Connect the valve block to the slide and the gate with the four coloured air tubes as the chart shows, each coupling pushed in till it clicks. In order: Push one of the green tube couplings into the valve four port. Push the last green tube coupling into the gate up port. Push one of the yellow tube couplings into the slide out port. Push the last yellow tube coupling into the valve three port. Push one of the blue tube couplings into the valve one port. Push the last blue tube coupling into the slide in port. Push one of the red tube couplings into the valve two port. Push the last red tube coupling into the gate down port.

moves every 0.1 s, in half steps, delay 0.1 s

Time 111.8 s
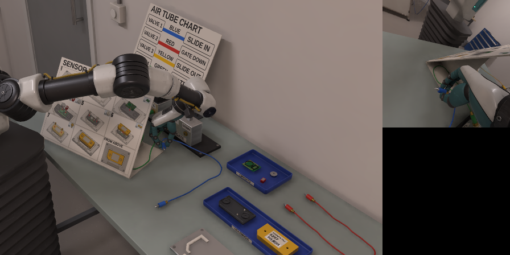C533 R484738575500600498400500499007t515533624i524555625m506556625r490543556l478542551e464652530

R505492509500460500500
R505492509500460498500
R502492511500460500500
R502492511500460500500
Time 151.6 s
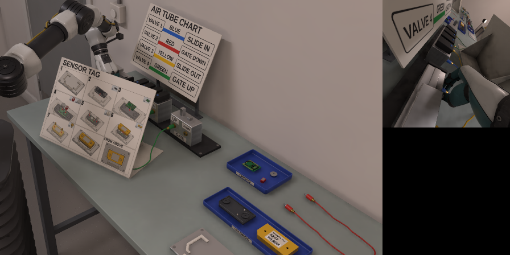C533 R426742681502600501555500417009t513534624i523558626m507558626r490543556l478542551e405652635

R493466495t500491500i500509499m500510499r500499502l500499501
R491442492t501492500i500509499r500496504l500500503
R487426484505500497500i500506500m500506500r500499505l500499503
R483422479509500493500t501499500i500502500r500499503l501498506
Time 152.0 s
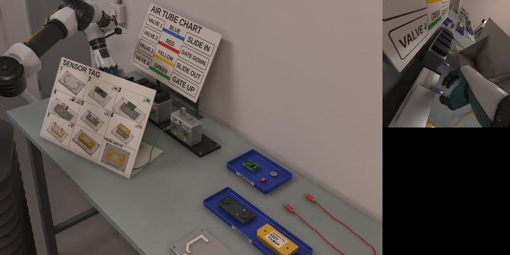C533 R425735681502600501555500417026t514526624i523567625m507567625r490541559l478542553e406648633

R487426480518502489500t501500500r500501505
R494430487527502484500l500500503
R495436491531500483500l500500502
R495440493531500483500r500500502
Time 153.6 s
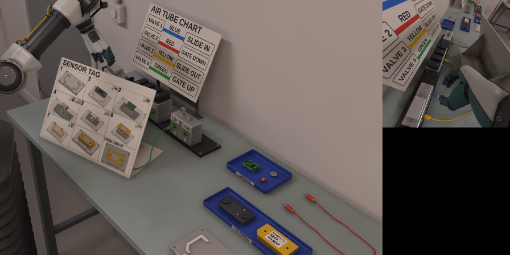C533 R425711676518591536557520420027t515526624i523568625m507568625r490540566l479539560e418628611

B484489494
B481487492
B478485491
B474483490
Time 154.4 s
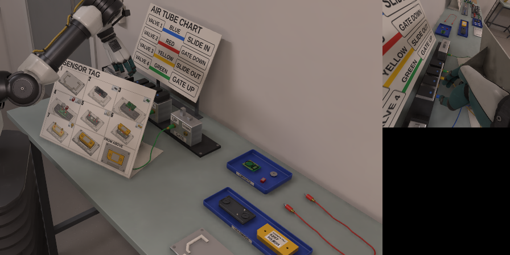C533 R449711655520591535553520417027t515526624i523568625m507568625r490540566l479539560e436628593

B463475486
B461474485
B460473485
B458472484
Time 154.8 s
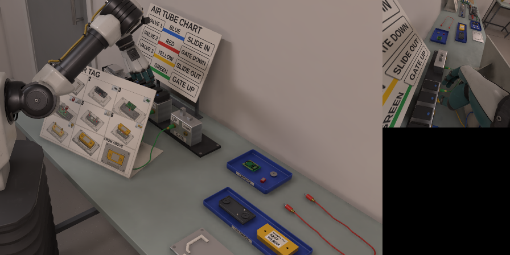C533 R470710635522591534549520415027t515526624i523568625m507568625r490540566l479539560e457627570

B457472484
B456471483
B456470483
B456470483
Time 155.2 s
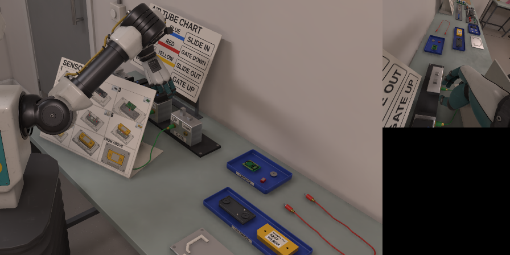C533 R489710615523591534545520413027t515526624i523568625m507568625r490540566l479539560e470627555

B456470483
B456471483
B456471483
B458471484
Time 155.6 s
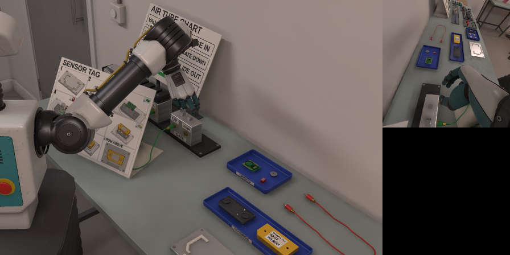C533 R509711591525591532540521411027t515526624i523568625m507568625r490540566l479539560e487627532

B458471484
B459473484
B460474485
B463475486
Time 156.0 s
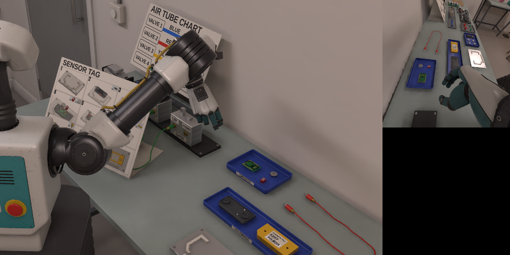C533 R529711566527591531536521409027t515526624i523568625m507568625r490540566l479539560e506627505

B465476486
B467477487
B468478488
B471481489
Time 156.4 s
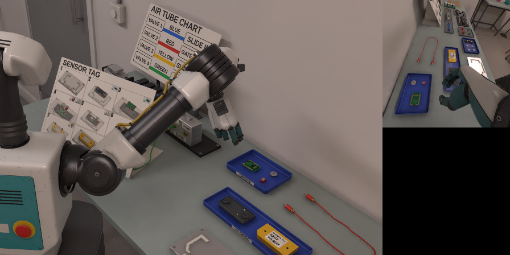C533 R543710546528591530532521408027t515526624i523568625m507568625r490540566l479539560e517627486

B474483490
B477484491
B480486493
B483488494
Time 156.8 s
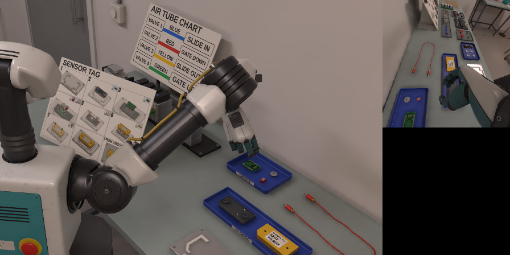C533 R552710532529591529530521407027t515526624i523568625m507568625r490540566l479539560e524627473

B486490495
B489493495
B492495497
hold
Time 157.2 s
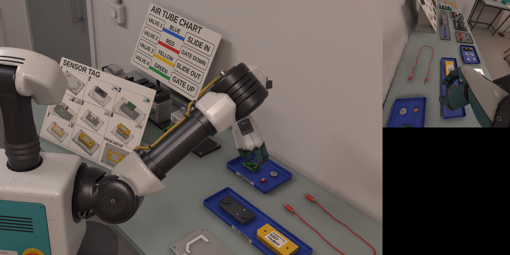C533 R556711525529591529528521406027t515526624i523568625m507568625r490540566l479539560e527627467

hold
hold
hold
hold
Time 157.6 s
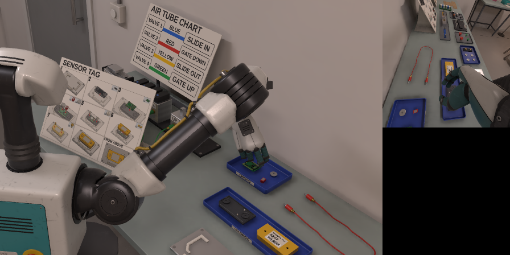C533 R556710525529591529528520406027t515526624i523568625m507568625r490540566l479539560e528627466

hold
R503504505501488506500
R508514515500476512500
R511520520501470516500
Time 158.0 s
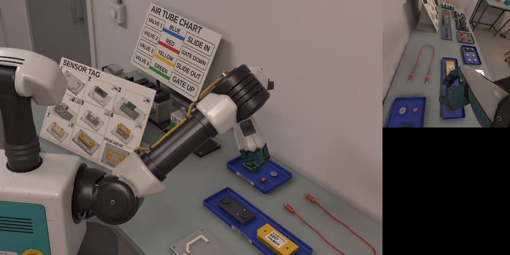C533 R557712527523592531535522409027t515526624i523568625m507568625r490540566l479539560e529629466

R512520522501466516500
R514520523502464514500
R514520523502462514500
R515520519502464513500
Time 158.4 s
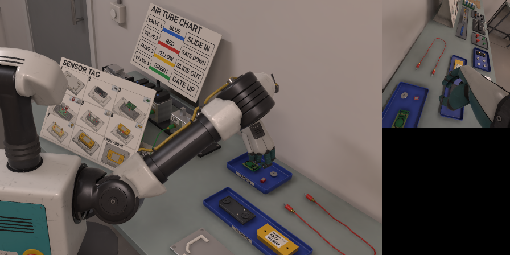C533 R559717532504594534554527420027t515526624i523568625m507568625r490540566l479539560e532633465

R517518517504464511500
R519516517505462509500
R520514516503462507500
R520514514503462505500
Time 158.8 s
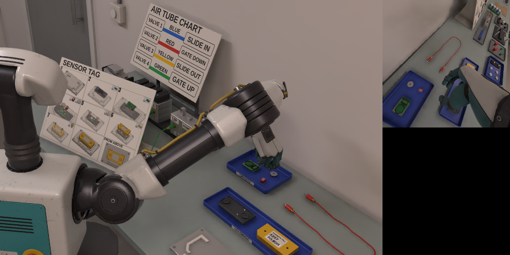C533 R563722536487593535571533437027t515526624i523568625m507568625r490540566l479539560e535637464

R522514512503462505500
R525514510504460503500
R525514508504460501500
R527512507504460499500
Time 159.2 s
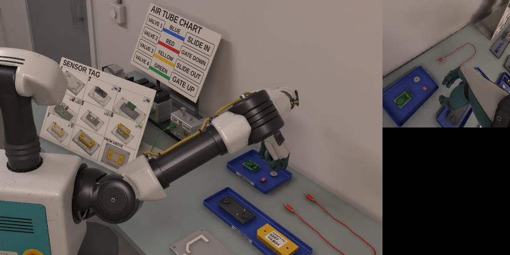C533 R567725539477592532583536457027t515526624i523568625m507568625r490540566l479539560e538640462

R528512505503462496500
R530512501503462494500
R531512499503462492500
R535512498502462490500
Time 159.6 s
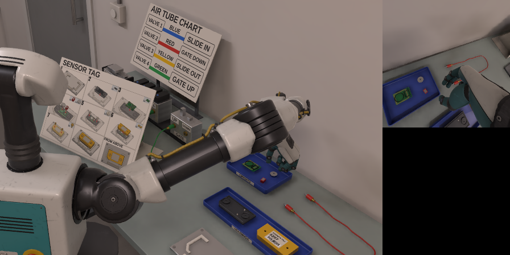C533 R574729540470592526593534486027t515526624i523568625m507568625r490540566l479539560e541646460

R535512496502462490500
R538512494502462488500
R538512490500464486500
R541510487499464484500
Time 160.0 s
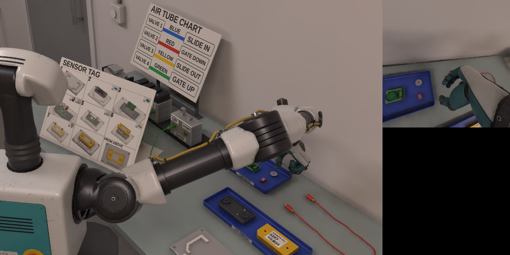C533 R581732539471594519596528509027t515526624i523568625m507568625r490540566l479539560e543649458

R541510485499466484500
R541510483499466482500
R544510481497466479500
R544510477495466479500
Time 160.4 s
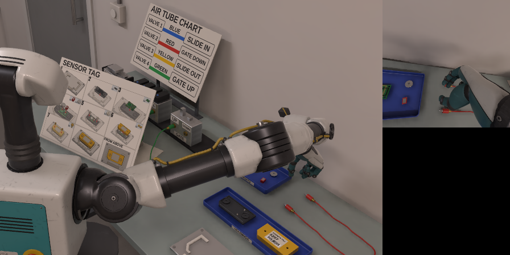C533 R592735536480597511593515535027t515526624i523568625m507568625r490540566l479539560e546655455

R545510475494468479500
R543514475494470477500
R541518476494474477500
R530536481495482483500
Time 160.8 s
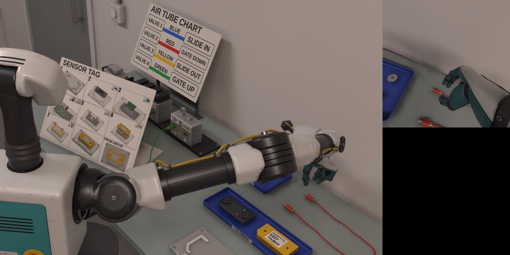C533 R601738532492600504585504552027t515526624i523568625m507568625r490540566l479539560e547658453

R516546489497490491500
R503534492499494496500
hold
R494496497
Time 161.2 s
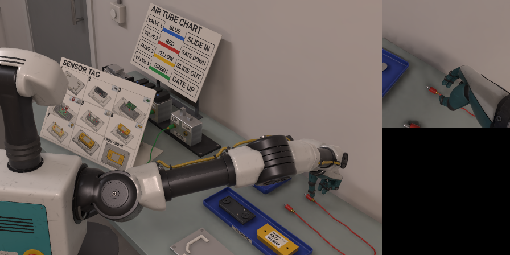C533 R606746530498600501581501558027t515526624i523568625m506568625r490540566l479539560e547662454

hold
hold
hold
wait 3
R490494496
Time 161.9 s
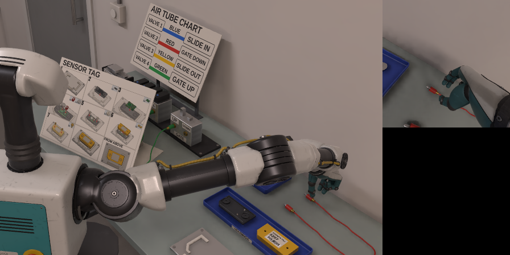C533 R605746530498600502581500558027t515526624i523568625m506568625r490540566l479539560e547662455

hold
R493494495
hold
hold
